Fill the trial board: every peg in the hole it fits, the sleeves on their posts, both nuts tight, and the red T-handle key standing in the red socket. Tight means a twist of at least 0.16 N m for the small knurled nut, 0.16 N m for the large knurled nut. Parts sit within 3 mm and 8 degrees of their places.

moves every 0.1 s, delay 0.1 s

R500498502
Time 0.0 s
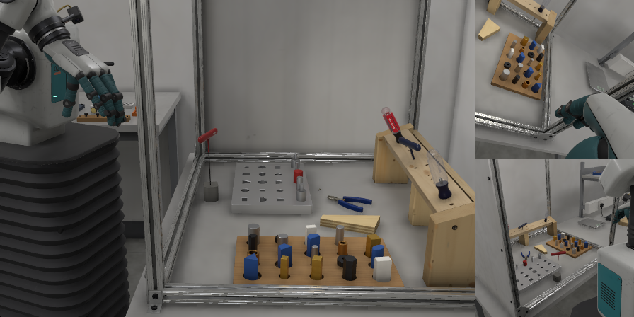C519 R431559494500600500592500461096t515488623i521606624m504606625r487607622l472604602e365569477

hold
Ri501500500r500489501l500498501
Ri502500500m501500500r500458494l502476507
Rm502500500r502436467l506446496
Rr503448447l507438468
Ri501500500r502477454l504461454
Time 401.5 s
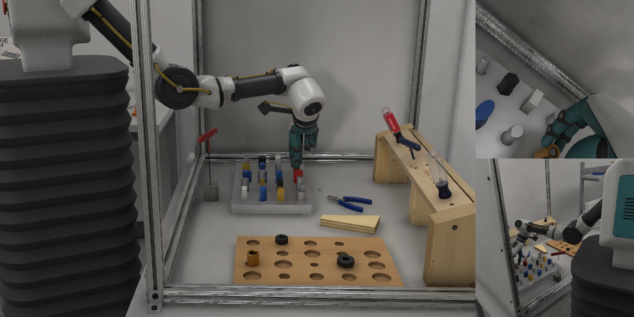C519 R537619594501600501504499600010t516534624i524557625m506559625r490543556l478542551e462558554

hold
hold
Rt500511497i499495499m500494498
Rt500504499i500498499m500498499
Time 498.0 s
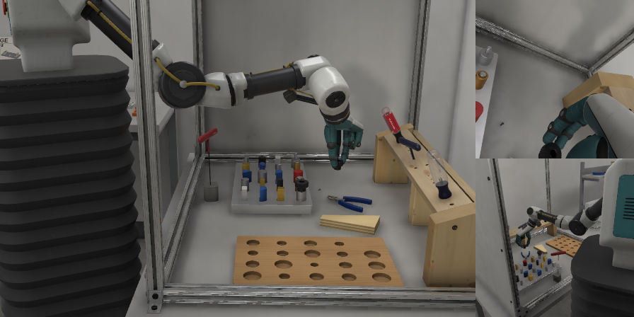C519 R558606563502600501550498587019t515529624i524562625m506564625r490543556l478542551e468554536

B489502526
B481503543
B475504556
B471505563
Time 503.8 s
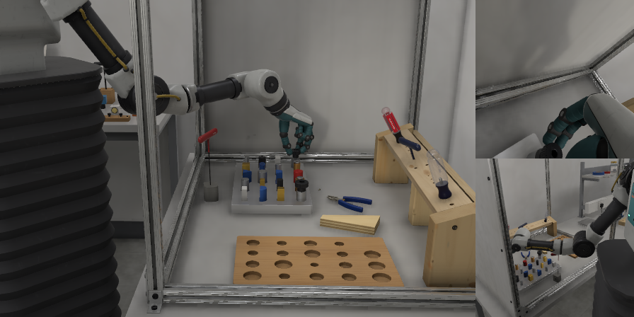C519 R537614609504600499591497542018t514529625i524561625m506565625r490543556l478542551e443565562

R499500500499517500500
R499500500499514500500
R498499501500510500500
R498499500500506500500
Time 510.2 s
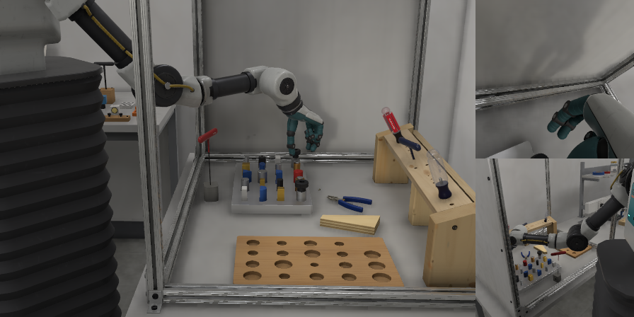C519 R542613610500600500579500561054t515511625i524579625m506579625r490540566l479539560e450560562

R496497507
R498497507t501506499
R499497507t501506500
R501498507t500507500
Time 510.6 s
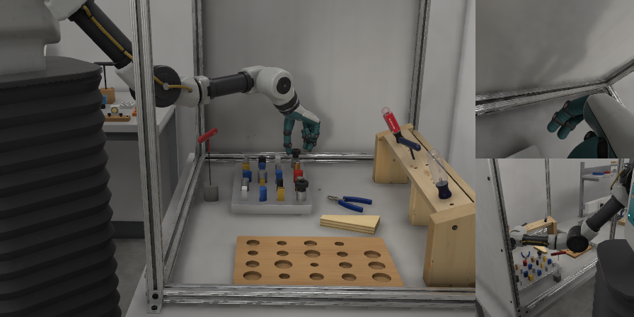C519 R540613613500600500579500561052t517512624i524579625m506579625r490540566l479539560e450559564

R502498508
R503498507
R505497505t497505499
R505498503
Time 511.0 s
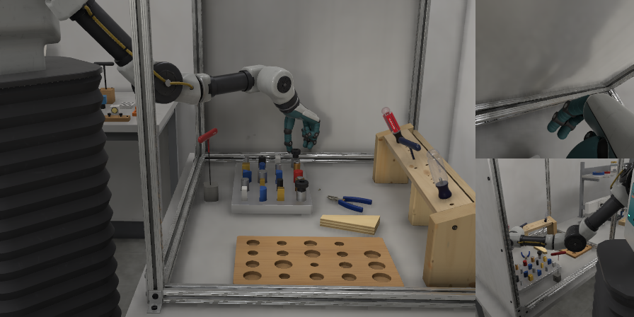C519 R542613616500600500579500561047t518517624i524579625m506579625r490540566l479539560e451557567

R505498503t497499500
R506498501
R507498500t496498500
R507498497
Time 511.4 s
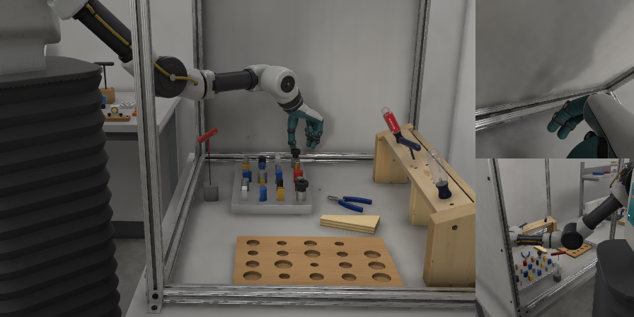C519 R544613618500600500580500561048t518517624i524579625m506579625r490540566l479539560e454554569

R506498496t494499500
R506498494t493498500
R504499493t493497500
R502500492t494495500
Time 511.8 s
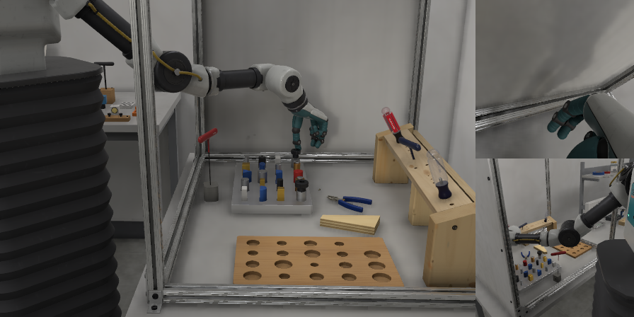C519 R547613617500600501580500560046t516518624i524579625m506579625r490540566l479539560e456552569

R501500492t495494500
R499500491t496493500
R498499492t498492500
R496499492t501493500
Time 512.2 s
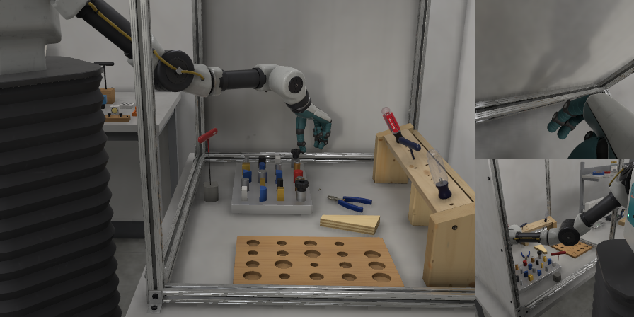C519 R549613614500600500580500561047t511517624i524579625m506579625r490540566l479539560e457552567

R495499493t502493500
R494499494t503495500
R493498495t504497500
R492499496t505499500
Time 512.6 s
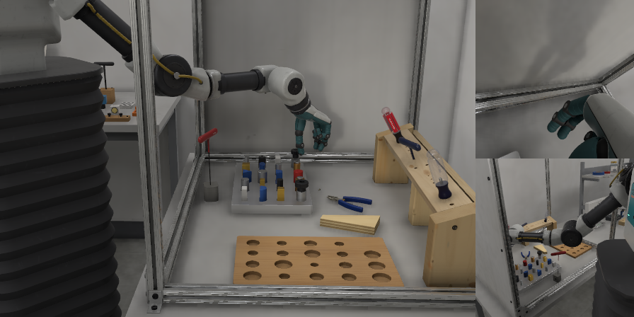C519 R547613611500600500579500561054t511511624i524579625m506579625r490540566l479539560e455555564

R492498498t505500501
R492498499t505501501
R491498500t505502501
R491498501t504503500
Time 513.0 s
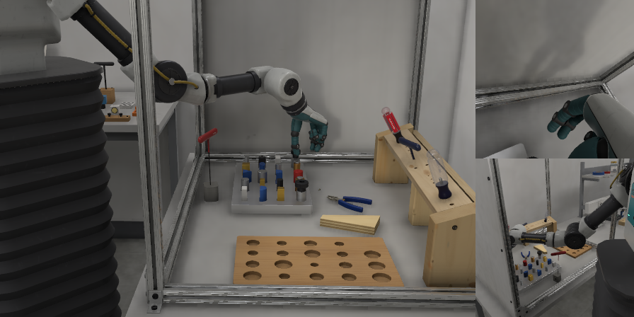C519 R545613609500600500579500561054t513510625i524579625m506579625r490540566l479539560e452558562

R492498503t504504500
R493498504t503504500
R494498505t503505500
Rt502506500
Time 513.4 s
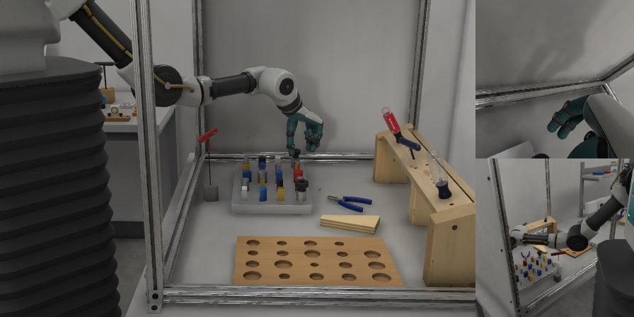C519 R542614610500600500579500561054t516511625i524579625m506579625r490540566l479539560e450560562

hold
R499498500t500506499
Rt500507499
hold
R500497502t500507500
R501496503
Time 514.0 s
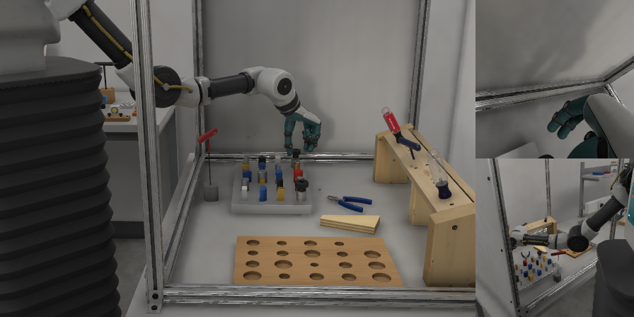C519 R541614611500600500579500561052t516512624i524579625m506579625r490540566l479539560e450560563

R501496505t499507500
R500497506t500509499
R500497507
R500497508t501511499
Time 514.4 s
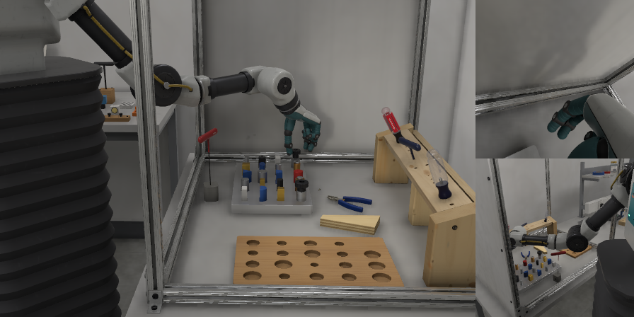C519 R541614613500600500579500561054t515510624i524579625m506579625r490540566l479539560e450559564

R502497509t501512499
R504497509t500513499
R506496507t499513499
R506497505
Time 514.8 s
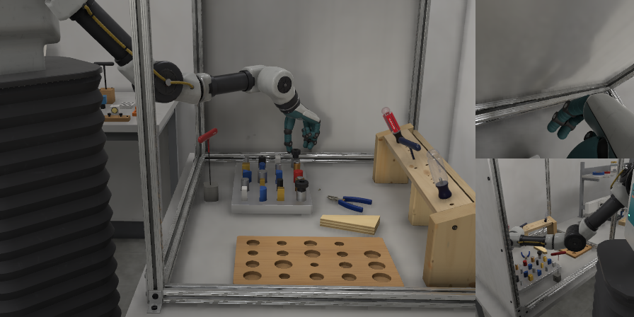C519 R542613617500600500579500561045t518520624i524579625m506579625r490540566l479539560e452557567

R505498503t497504500
R504498502t497500500
R505498501t498494501
R505498501t500492501
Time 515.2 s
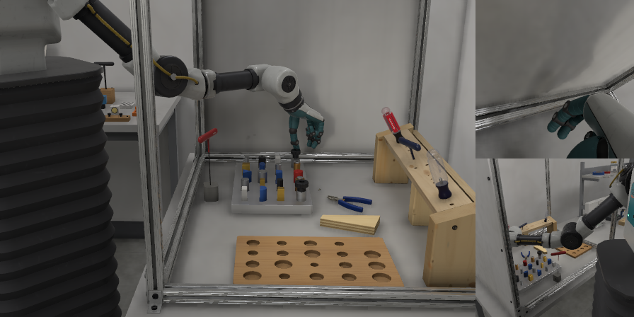C519 R545613618500600500579500561042t514522624i524579625m506579625r490540566l479539560e454554569

R505498500t500492501
R506498498t500493500
R505498496t499494500
R504498495
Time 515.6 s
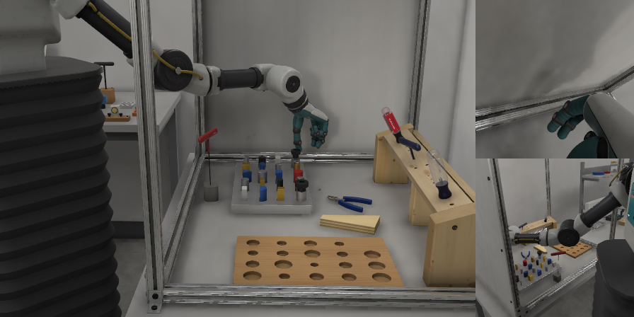C519 R548613617500600500580500561048t517516624i524579625m506579625r490540566l479539560e457551570

R502498493t498495500
R501499492t497495500
R499500492
R498500492t497494500
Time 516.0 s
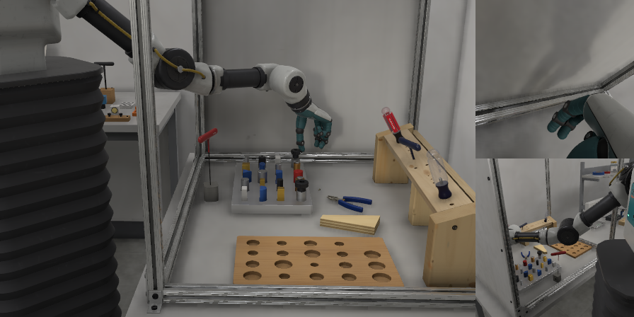C519 R549613615500600500580499561048t516516624i524579625m506579625r490540566l479539560e458551569

R496500492t497494500
R495500492t497493500
R493500493
R492499494t500492500
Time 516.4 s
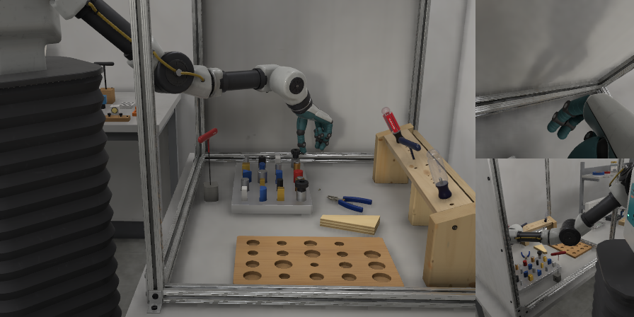C519 R548613611500600500579500561051t512513624i524579625m506579625r490540566l479539560e456553566

R491498496
R491498498t503498500
R492498499t504500500
R492498500t504502500
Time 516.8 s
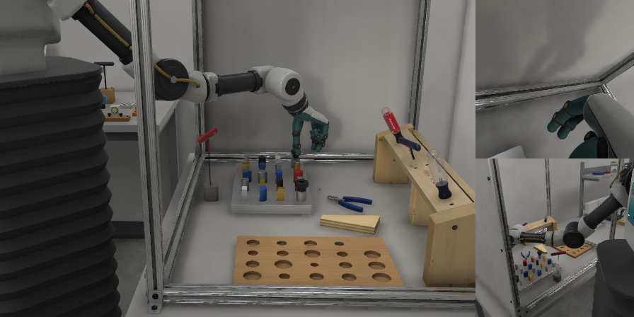C519 R545613610500600500579500561055t512509624i524579625m506579625r490540566l479539560e454557563

R492498501t505503500
R492498503
R492498505500500500500t505504500
R493498506t505505500
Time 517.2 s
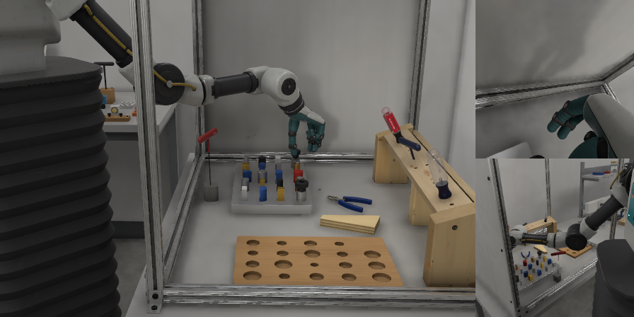C519 R543614610500600500579500561055t513509624i524579625m506579625r490540566l479539560e451559563

R495498507t505506500
R496498508t505507500
R497497509t505509500
R499497509t504510500
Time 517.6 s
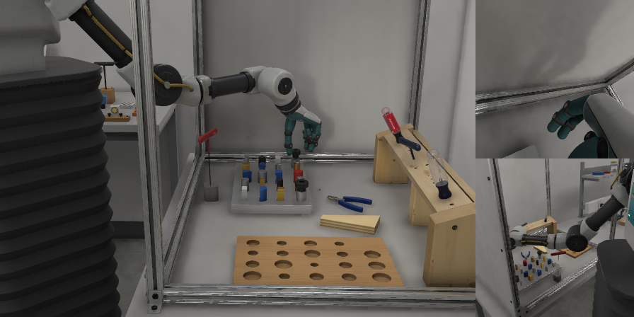C519 R541614613500600500579500561055t517509624i524579625m506579625r490540566l479539560e450559564

R501497508t502510500
R503497507t499509500
R504497506t497506500
R504498505t496503500
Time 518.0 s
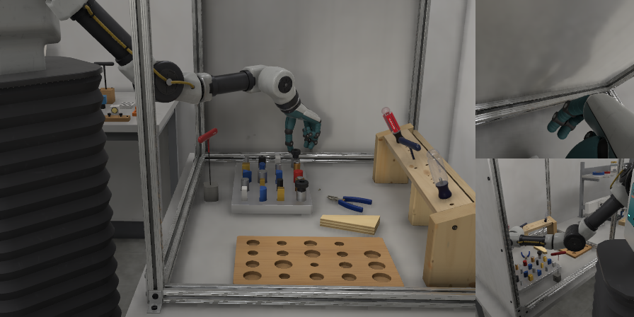C519 R542614616500600500579500561046t520519624i524579625m506579625r490540566l479539560e452557567

R504498504t496501500
R505498503t496499500
R506498501t496497500
R506498500t497496500
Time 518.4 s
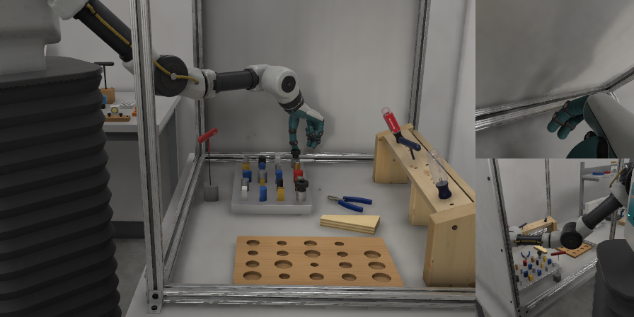C519 R545613618500600500579500561045t516520624i524579625m506579625r490540566l479539560e454554570

R505498499t498495500
R505498498t498495500
R504498496t498495500
R504498494
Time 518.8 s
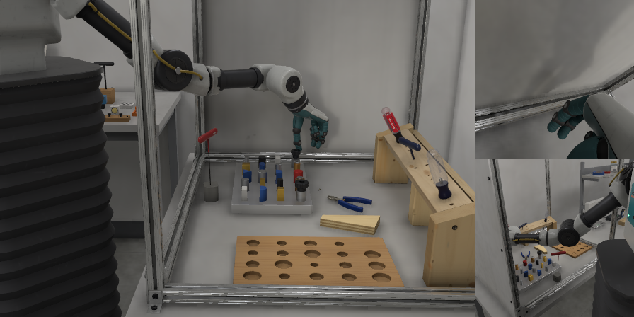C519 R547613617500600500579500561048t516517624i524579625m506579625r490540566l479539560e457551570

R503499494t497495500
R501499494t497495500
R499499493t498494500
R498499492
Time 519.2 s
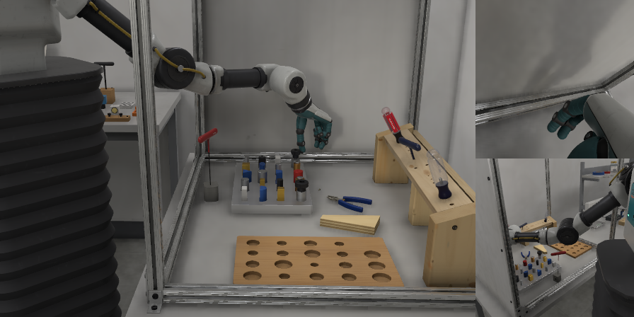C519 R549613615500600500579500561048t514516624i524579625m506579625r490540566l479539560e458551569

R496499492
R495499493t500494500
R493499494t501493500
R492499495t502495500
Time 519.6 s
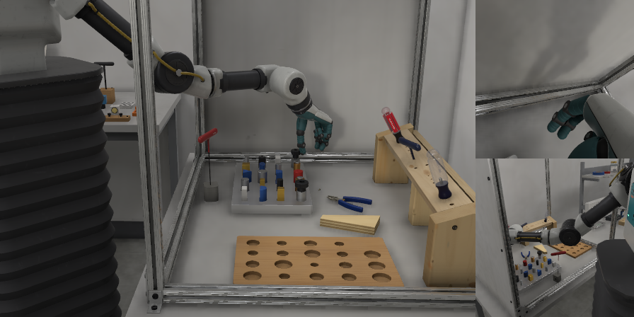C519 R548614611500600500579500561051t512513624i524579625m506579625r490540566l479539560e456553566

R492498497t503496500
R492498498t504498500
R492498499
R491498500t505500500
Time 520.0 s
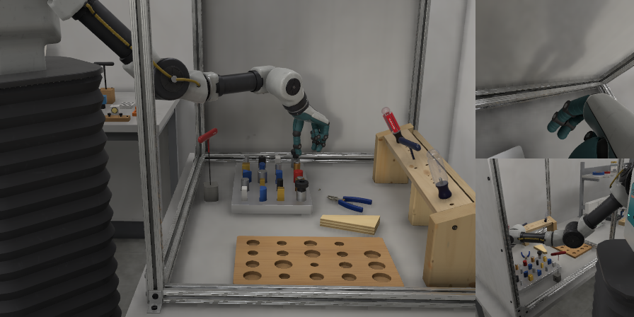C519 R546614610500600500579500561054t512510624i524579625m506579625r490540566l479539560e454556564

R491498502t505501501
R492497503t505503501
R493497505t505504501
R494497506t505506500
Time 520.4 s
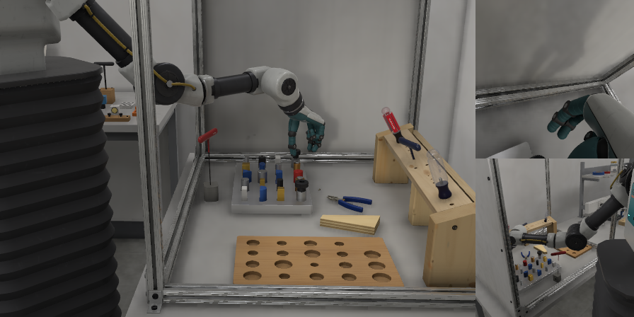C519 R543614610500600500579500561055t514509625i524579625m506579625r490540566l479539560e452559563

Rt505507500
R497498503t505508500
Rt504509500
R499497502t503510499
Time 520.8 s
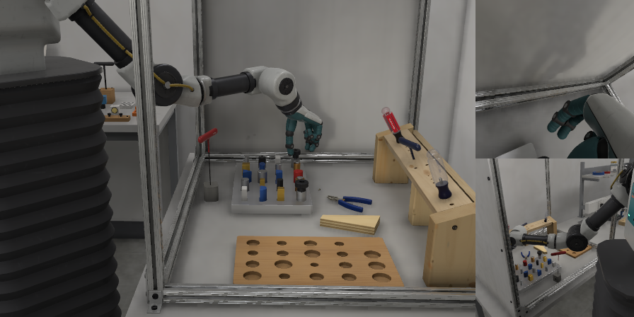C519 R542614611500600500579500561055t516510625i524579625m506579625r490540566l479539560e451559563

R500497502t503510499
Rt502511499
hold
R500496503t502512499
R499496505
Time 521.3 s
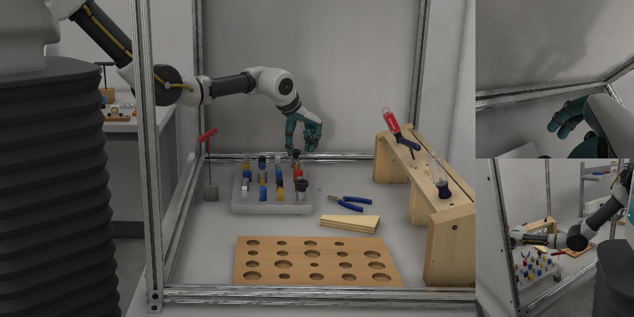C519 R541614611500600500579500561054t516511624i524579625m506579625r490540566l479539560e451559563

R499496507t502513499
R499496508
R500496508t501514499
R501496508t500514499
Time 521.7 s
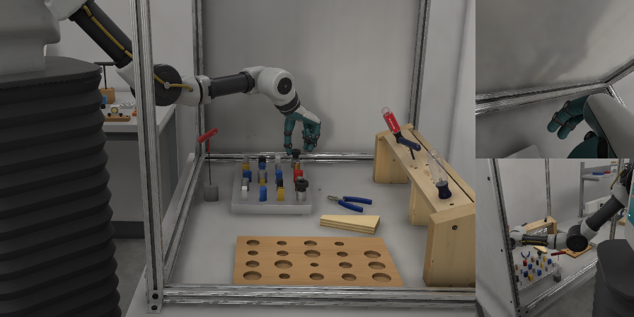C519 R541614613500600500579500561052t518512624i524579625m506579625r490540566l479539560e450559565

R502497507t498513499
R502497506t497510499
R503497505t496504499
R506497506t495500500
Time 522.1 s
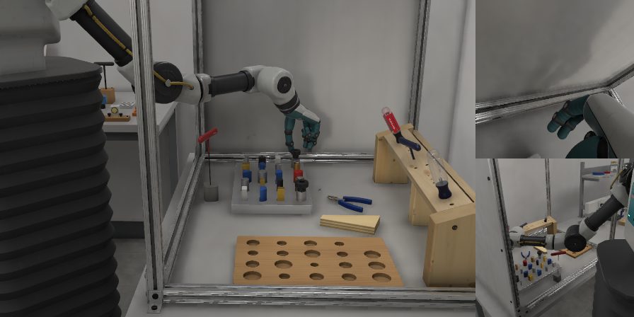C519 R541614616500600500579500561040t518524624i524579625m506579625r490540566l479539560e451557567

R509497506t495497500
R511498503t496495500
R512498499t500492500
R510498494t501493501
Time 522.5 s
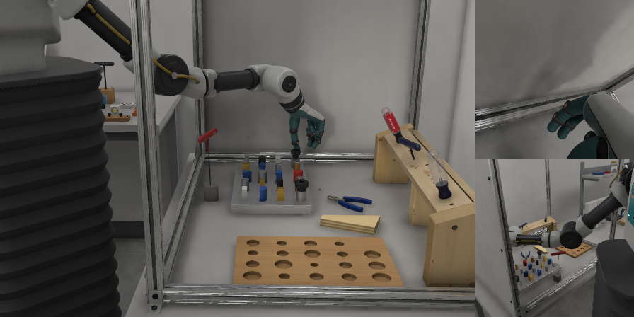C519 R546614617500600500579500561043t513521624i524579625m506579625r490540566l479539560e456552570

R506498490t502494501
R501498487
R496499486t500495500
R491499487t499494500
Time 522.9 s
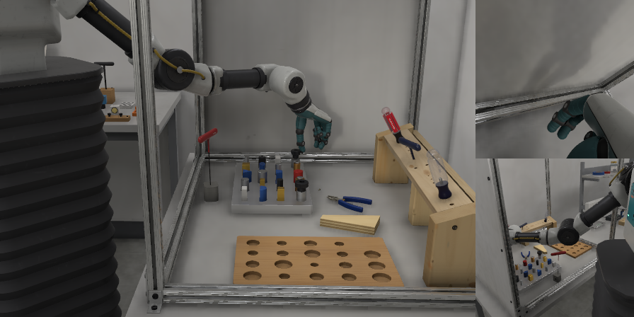C519 R549613614500600500579500561045t516519624i524579625m506579625r490540566l479539560e457553567

R487500490t499491500
R487500495t500489501
R489500499t503488501
R490499502
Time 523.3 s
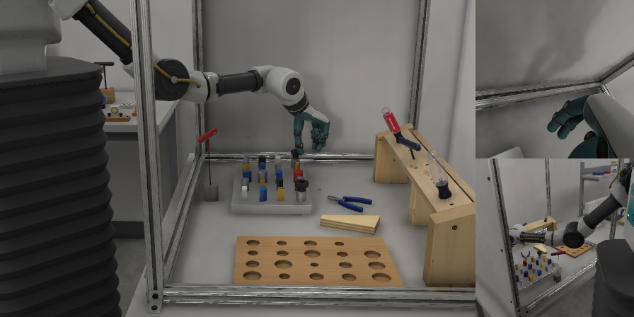C519 R546613610500600500579500561050t512515624i524579625m506579625r490540566l479539560e453557563

R492498503t505496500
R494498504
R495498504t504502500
R495498504t503505500
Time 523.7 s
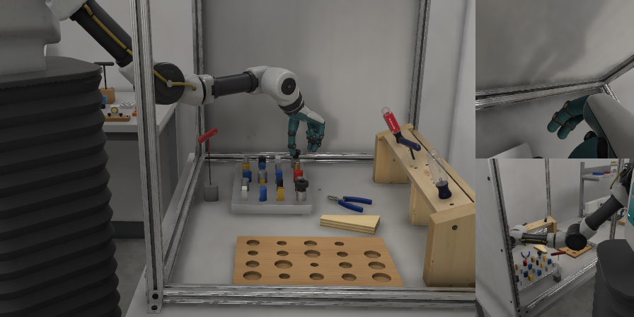C519 R543613611500600500579500561058t515506624i524579625m506579625r490540566l479539560e452558563

R495498504t503507500
R496498504t502508500
R496498505t502509500
R497498506t502510500
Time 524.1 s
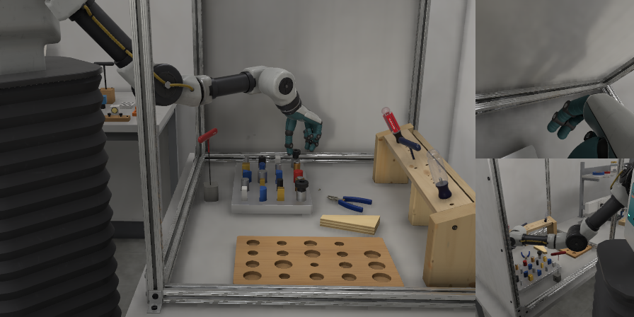C519 R541614612500600500579500561057t516508624i524579625m506579625r490540566l479539560e451559564

R498498506t502511500
R499497506t501511500
R500497506t500511500
R501497506t499510499
